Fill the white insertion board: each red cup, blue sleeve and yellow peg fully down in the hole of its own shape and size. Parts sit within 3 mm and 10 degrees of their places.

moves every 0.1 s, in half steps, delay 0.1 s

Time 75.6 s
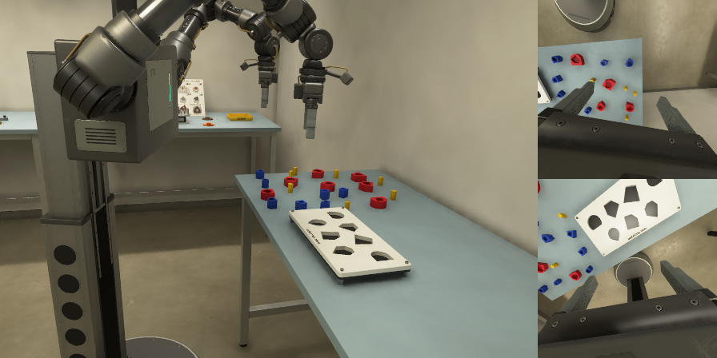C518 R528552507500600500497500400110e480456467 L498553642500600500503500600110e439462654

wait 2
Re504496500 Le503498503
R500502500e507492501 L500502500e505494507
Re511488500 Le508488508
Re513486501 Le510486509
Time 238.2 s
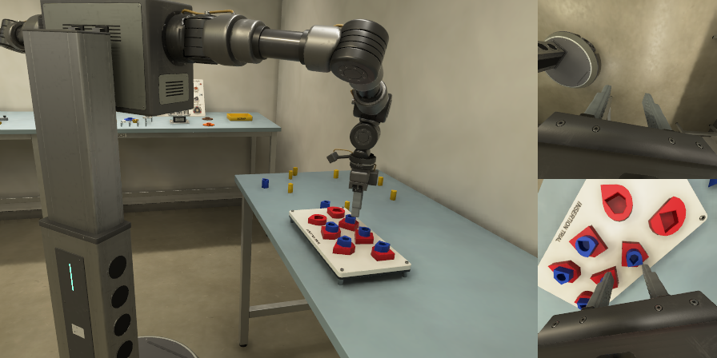C518 R564606515500600500532500595051e550501470 L325592649500600500488500599056e274500627

R473510617500510500500
R473510617500510500500
R475510615500510500500e524508614
R477512610501510502500e517504612
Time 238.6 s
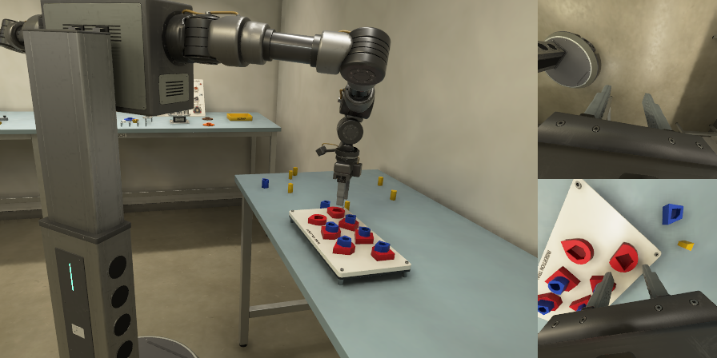C518 R559609539500600500539500592051e556504493 L325592649500600500488500599056e274500627

R480512602500508500500
R483518583500506500500
R485522567502506499500
R490524539
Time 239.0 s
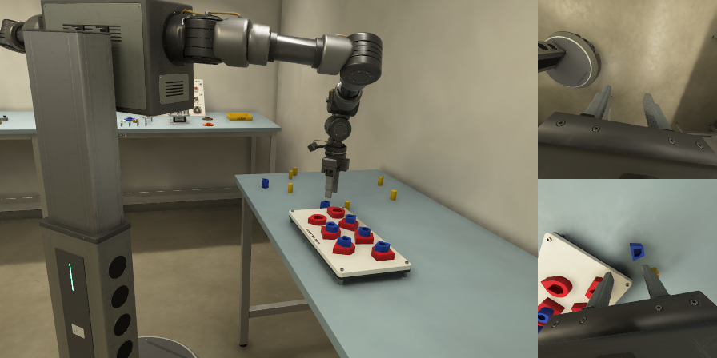C518 R555611557500600499544501590051e557505509 L325592649500600500488500599056e274500627

R495520519
R499512507
R499506503
hold
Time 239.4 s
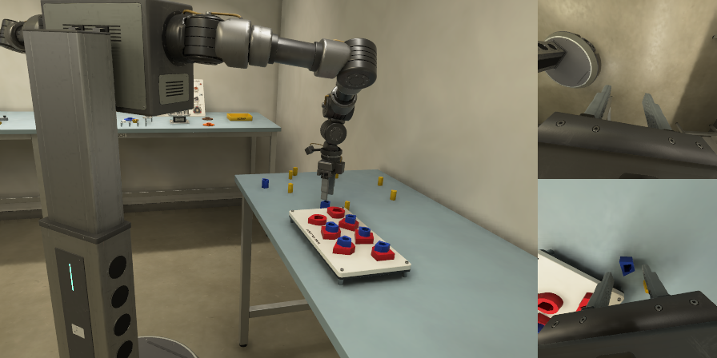C518 R554616563500600500545500589051e557508515 L325592649500600500488500599056e274500627

hold
hold
R502506499500500500488
R502516499
R500528500
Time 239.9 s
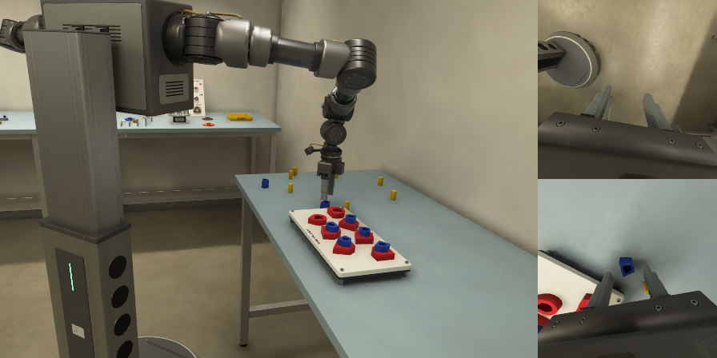C518 R554616563500600500545500589047e557508516 L325592649500600500488500599056e274500627

R498534501
R498528501
R500518500
hold
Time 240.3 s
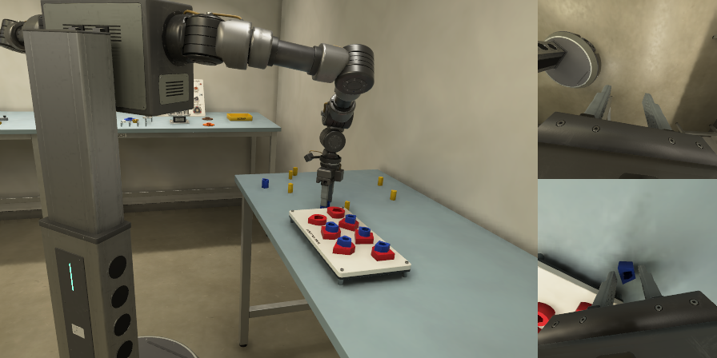C518 R554623563500600500545500589039e556512518 L325592649500600500488500599056e274500627

R500502500
hold
R500500500500500500482
hold
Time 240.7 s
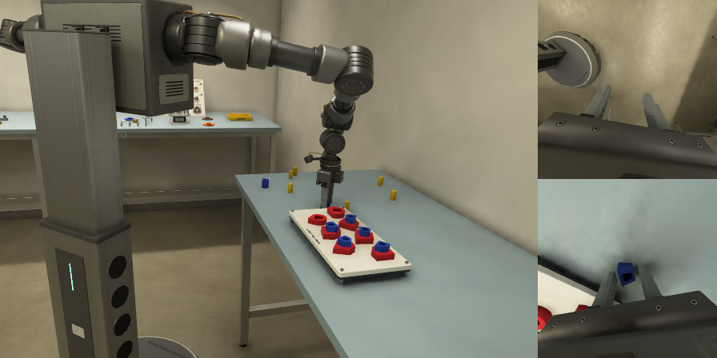C518 R554623563500600500545500589039e556512518 L325592649500600500488500599056e274500627

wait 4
R500500500500500500496
hold
hold
R499488498
R500472496
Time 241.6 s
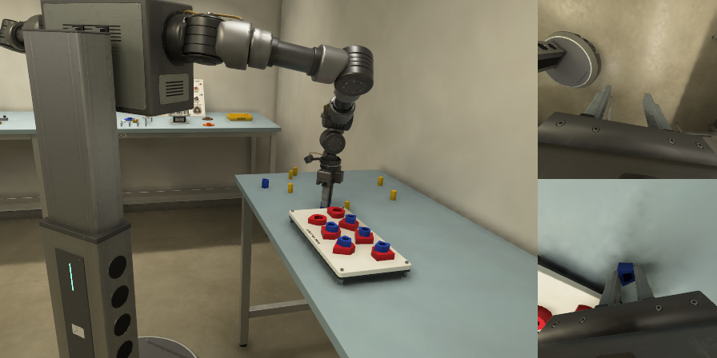C518 R554623563500600500545500589024e556512518 L325592649500600500488500599056e274500627

R500452480500494500500
R501438461500484500500
R499440435500474500500
R501450419498470501500
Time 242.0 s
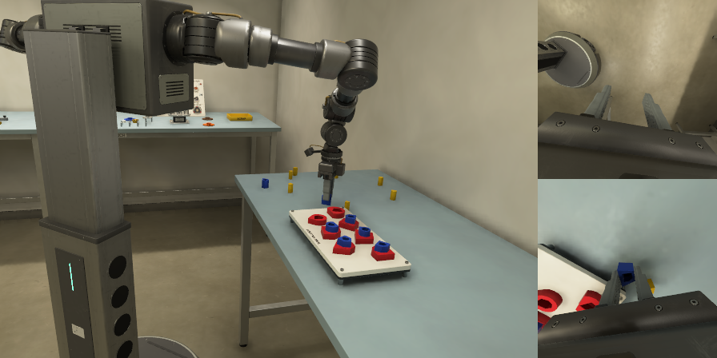C518 R554614559500600500540500591024e557507511 L325593649500600500488500599056e274500627

R500462413498468501500
R501472419499470503500
R500484433501474502500
R501496445500478500500
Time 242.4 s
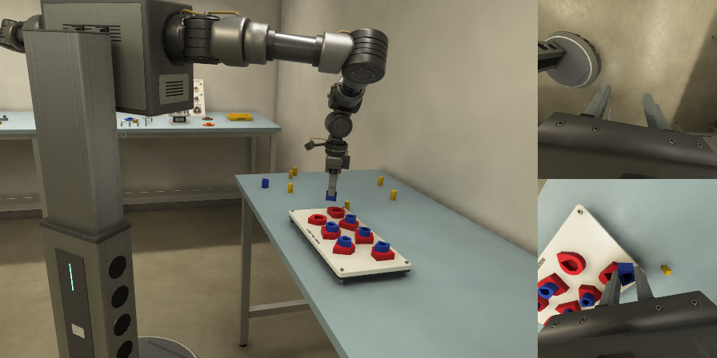C518 R554605541500600500517500599024e555502488 L325592649500600500488500599056e274500627

R500506463500486500500
R500514480498492501500
R501512493
hold
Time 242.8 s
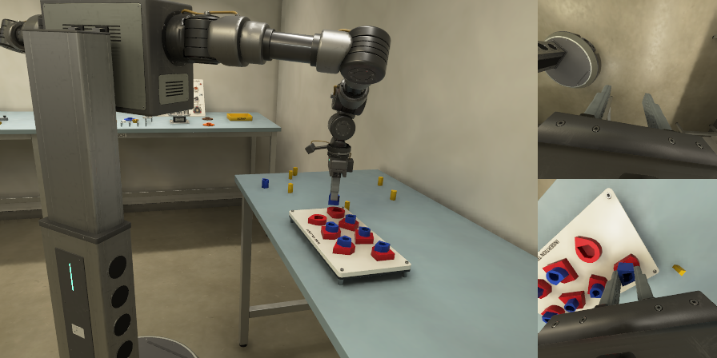C518 R554607534499600500507500600024e554502484 L325592649500600500488500599056e274500627

R500500500
hold
hold
hold
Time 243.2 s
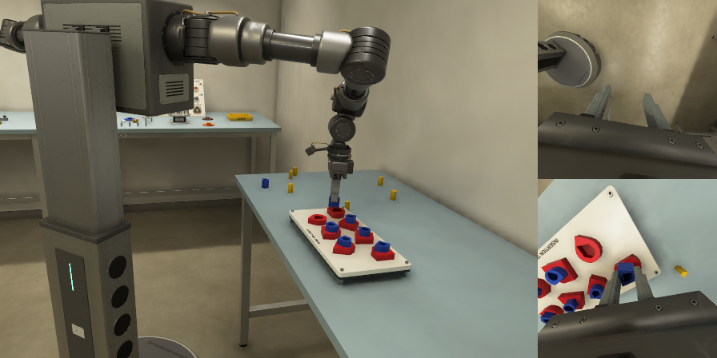C518 R554607534499600500507500600024e554502484 L325592649500600500488500599056e274500627

hold
R503502501
R504504500
R506504500
R508504499
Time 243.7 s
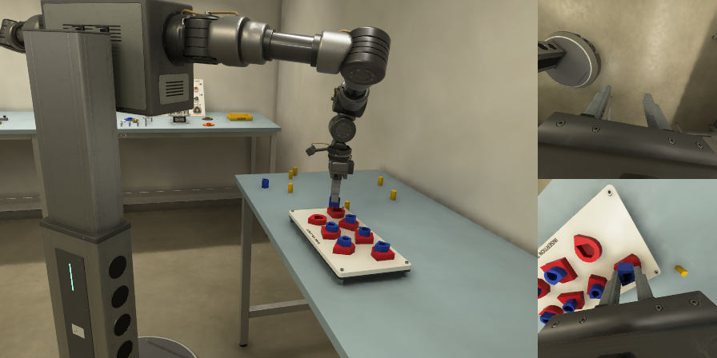C518 R555608534499600500508500600024e554503484 L325592649500600500488500599056e274500627

R508506499
R508508499
R508508499
R506508500502498499500
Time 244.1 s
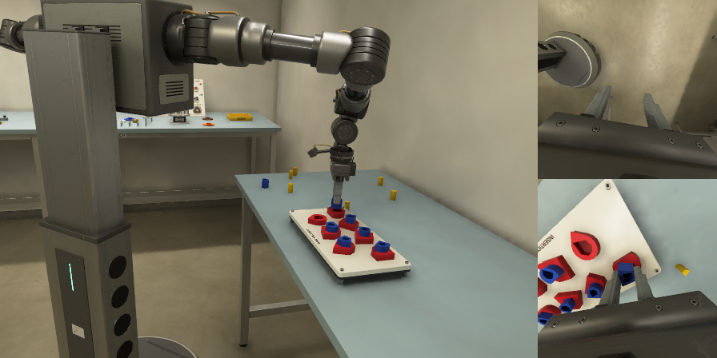C518 R557609534499600500508501600024e555503485 L325592649500600500488500599056e274500627

R504508500
R502510499
R500510500
R500512500
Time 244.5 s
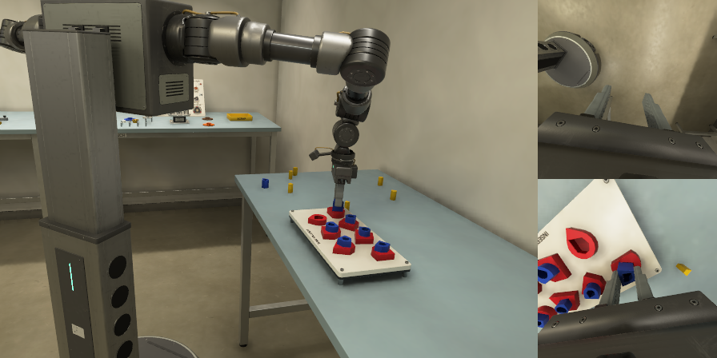C518 R557611534500600500507500600024e555503485 L325592649500600500488500599056e274500627

R500514500
R500514500
R500510500e504498514
R500508500
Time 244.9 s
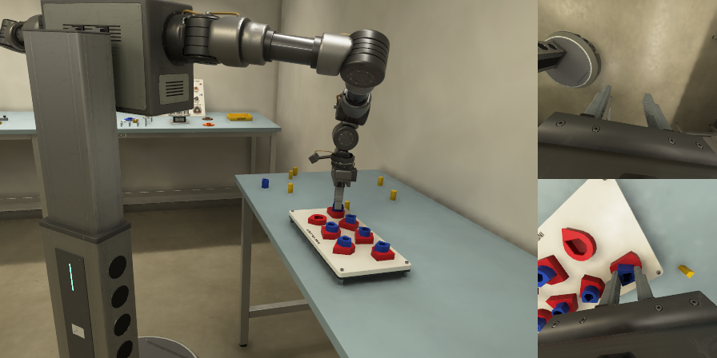C518 R557614534500600500507500600024e555504487 L325592649500600500488500599056e274500627

R500504500
R499504498
hold
hold
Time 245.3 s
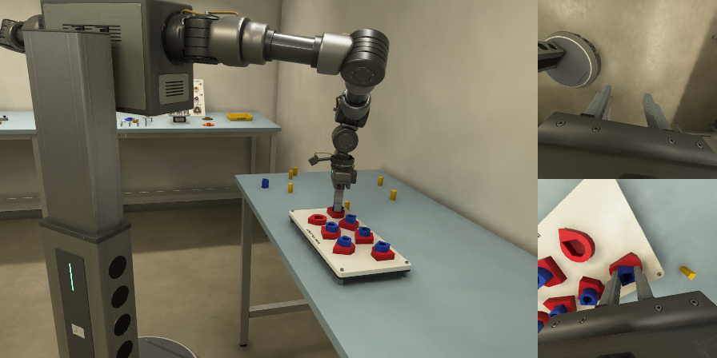C518 R557614534500600500507500600024e555504488 L325592649500600500488500599056e274500627

R500502500500500500510
hold
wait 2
R502492499
R500476500
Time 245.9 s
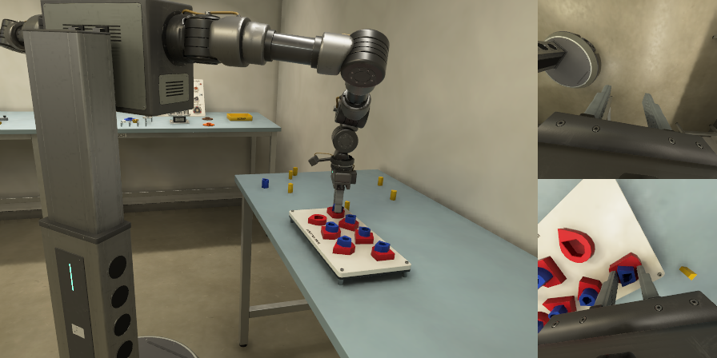C518 R557615534500600500507500600034e555504488 L325592649500600500488500599056e274500627

R494466507500502500500
R486464519
R472474542498504501518
R453484574498506501500
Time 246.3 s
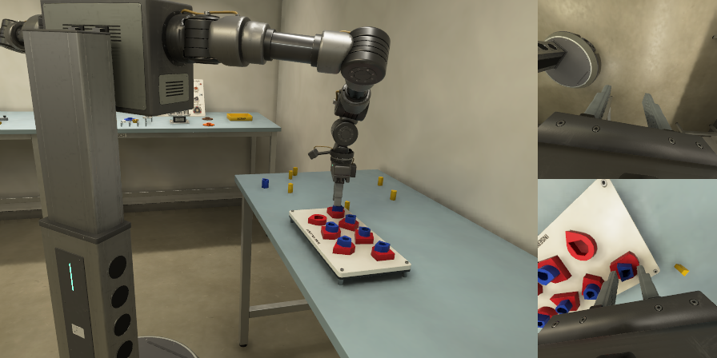C518 R556608536500600500508500600034e555502488 L325592649500600500488500599056e274500627

R439496593500508500500
R433504600500510500500
R432506600500510500500e503510616
R432508600500508500500e495508623
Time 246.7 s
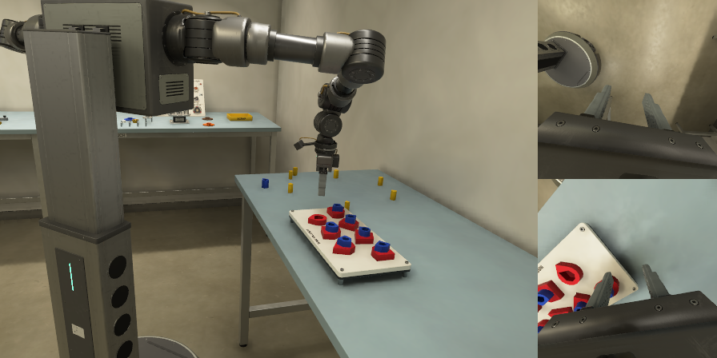C518 R545607552500600500513500599052e557503503 L325592649499600500488500599056e274500627

R432508600500508500500e487512623
R432508600500510500500e479514620
R432506602500510500500e471516616
R432508602500510500500e463516613
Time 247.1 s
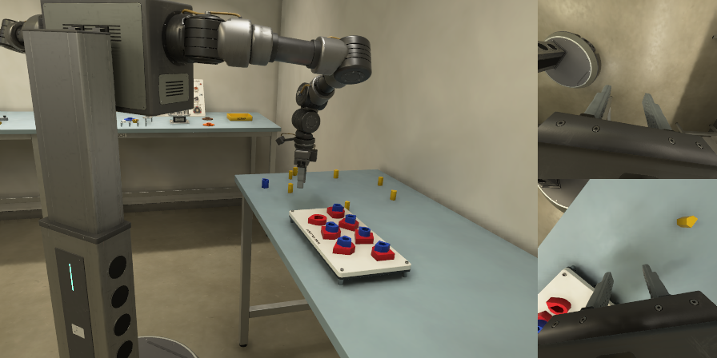C518 R529609576500600500521500598052e553507535 L325592649500600500488500599056e274500627

R432508600501508502500e455516610
R433508598501508502500e450512603
R434506597502508499500
R440508590502508499500
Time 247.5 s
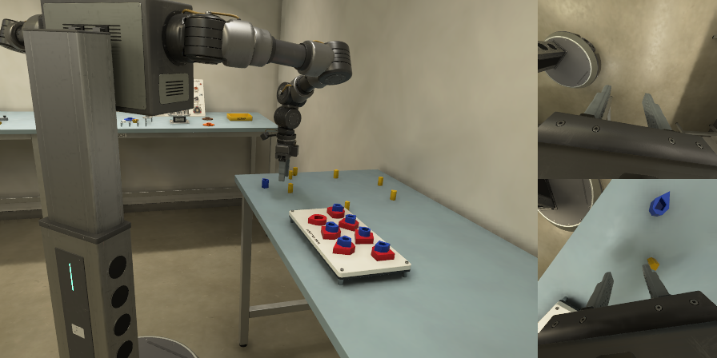C518 R515611597500600500527501596052e542510557 L325592649500600500488500599056e274500627

R446510579500508500500
R456514566500506500500
R470516547502504499500
R481516527
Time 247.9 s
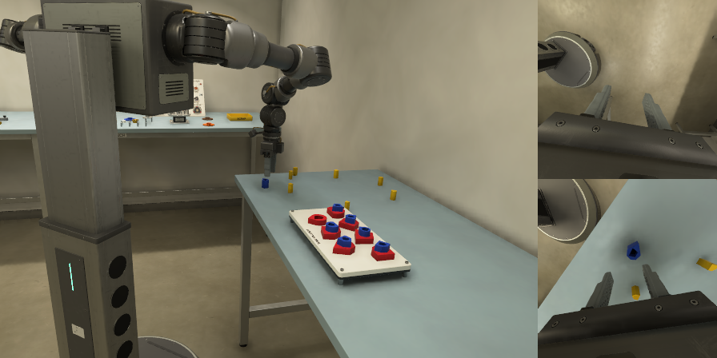C518 R504613613500600499532501595052e532513570 L325593649500600500488500599056e274500627

R490514513500502500500
hold
hold
R502500499
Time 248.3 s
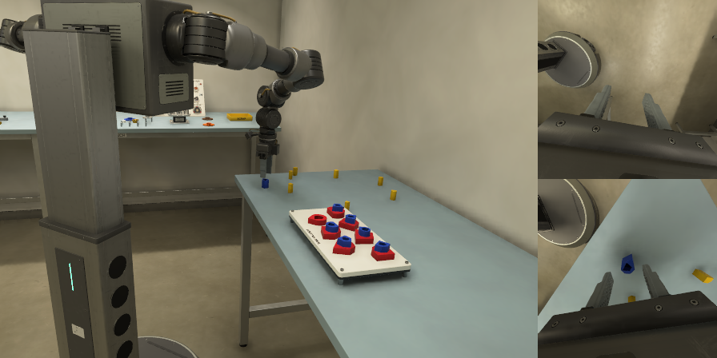C518 R502616615500600499533501594052e530515572 L325592649500600500488500599056e274500627

hold
hold
R500508500500500500488
R500516500
R500528500
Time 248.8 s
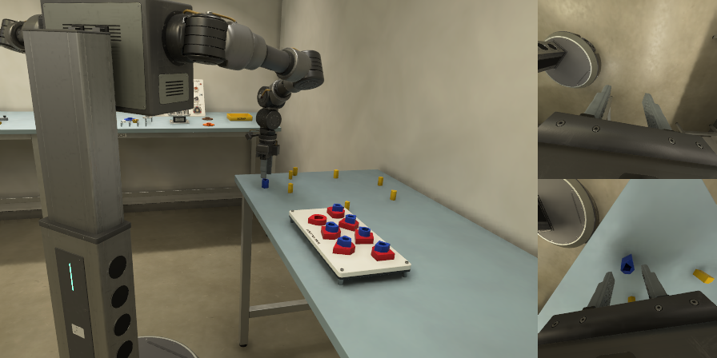C518 R502617615500600499533501594040e530516572 L325592649500600500488500599056e274500627

R500534500
R499530498
R500518500
hold
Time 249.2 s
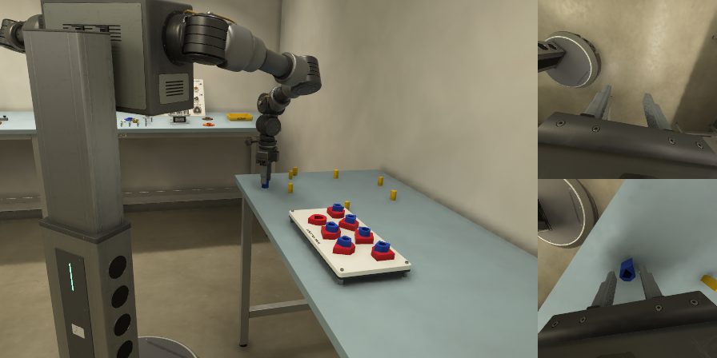C518 R502623615500600499533501594040e528520572 L325592649500600500488500599056e274500627

hold
hold
R500500500502498499482
hold
R502500499500500500500
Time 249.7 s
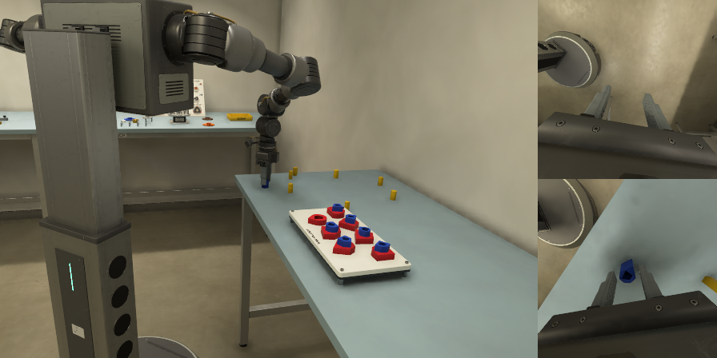C518 R502623615500600500532500595040e528520572 L325592649500600500488500599056e274500627

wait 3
R499500498500500500496
hold
hold
R500500500
hold
R500492500
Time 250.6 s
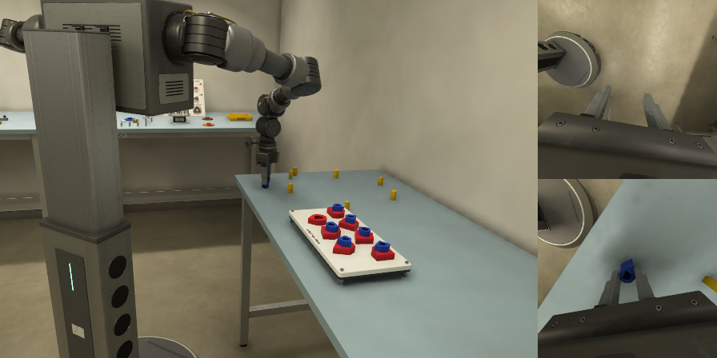C518 R502623615500600500532500595026e528520572 L325592649500600500488500599056e274500627

R501478497
R506464484500492500500e520470490
R516456461500480500500e538456471
R526458433500466500500
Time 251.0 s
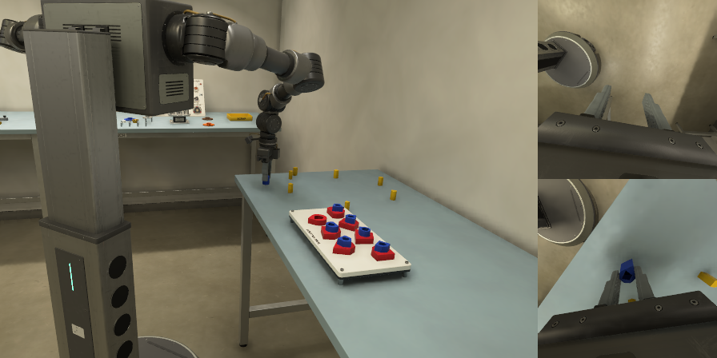C518 R504617612500600500526500597026e533515569 L325593649500600500488500599056e274500627

R536470409498454501500
R541480396498448501500
R543486391498446501500
R541488392500444500500
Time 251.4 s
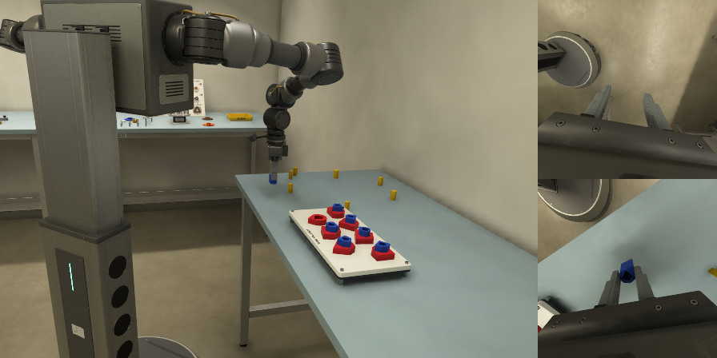C518 R511612594500600500496500600026e542510558 L325592649500600500488500599056e274500627

R541488392500444500500
R543488391498444501500
R543488391498446501500e536476394
R542490389500444500500e531488377
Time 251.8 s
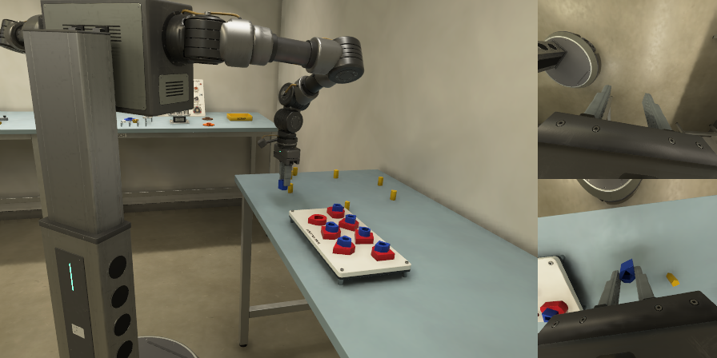C518 R520610572500600500456500590026e552506537 L325592649500600500488500599056e274500627

R541490392500444500500e520502368
R543488391498444501500e512496365
R543488391498444501500
R541488392500444500500
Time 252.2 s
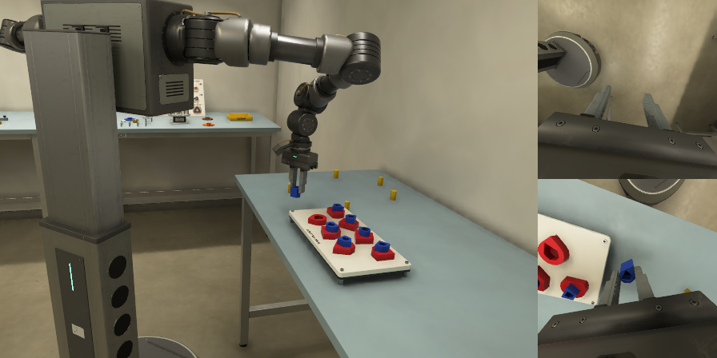C518 R530607546500600500421500562026e557503503 L325592649500600500488500599056e274500627

R540488394500446500500
R537490402500450500500
R534492410500454500500
R529498425499462498500
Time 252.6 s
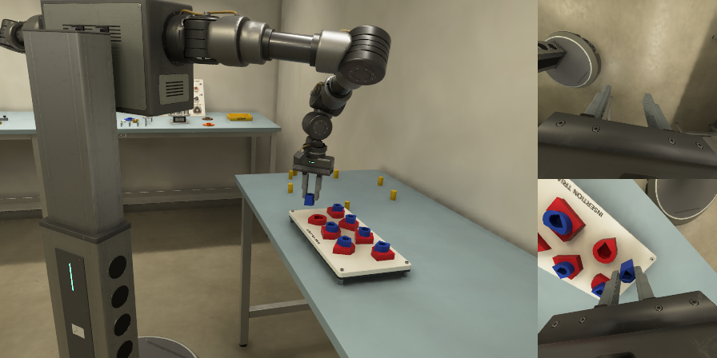C518 R537605527499600500406499533026e554502482 L325592649500600500488500599056e274500627

R523502441499468498500
R515508459500478500500
R510512476500488500500
R506512489500494500500
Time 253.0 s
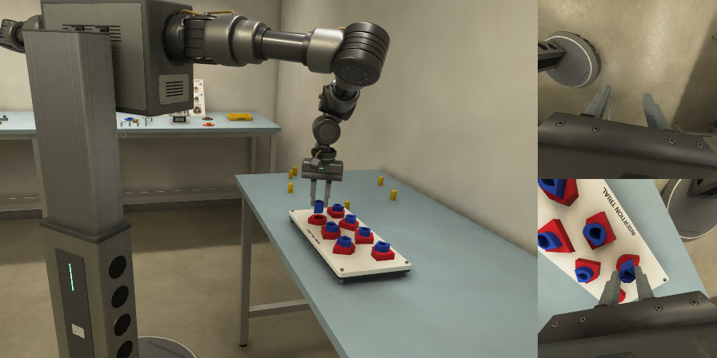C518 R541606516500600500401500513026e548502466 L325592649500600500488500599056e274500627

hold
hold
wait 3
R501502502
R500504504
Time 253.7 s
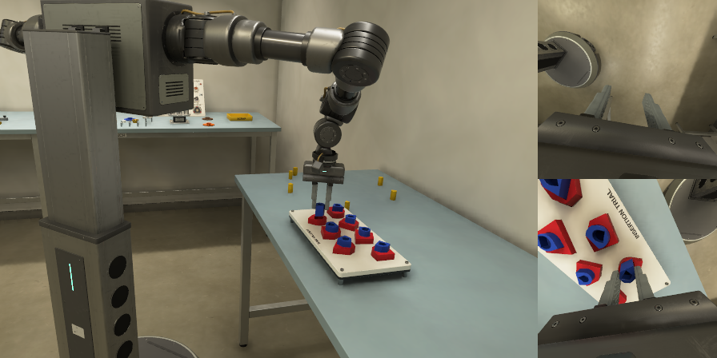C518 R542607515500600500401500512026e548502466 L325592649500600500488500599056e274500627

R500504506
R500504506
R501506508
R501506508
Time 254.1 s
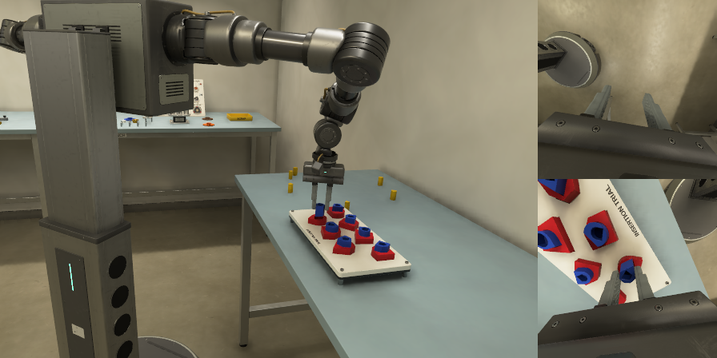C518 R542608517500600500401500512026e549502468 L325592649500600500488500599056e274500627

R501506508
R499506509
R499508507
R500508504
